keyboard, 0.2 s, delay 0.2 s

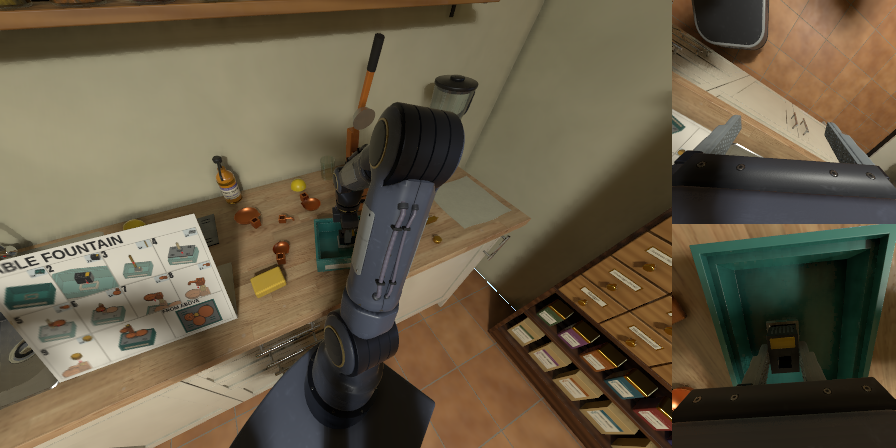R 35 587 484, 0 100 0, 11 0 -99, 36. L -574 426 -154, 0 100 0, -59 0 -81, 110. Base. Head -54 48. Camera 639, 0 74 67, 100 0 0

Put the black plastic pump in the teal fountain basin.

R> f4 x36
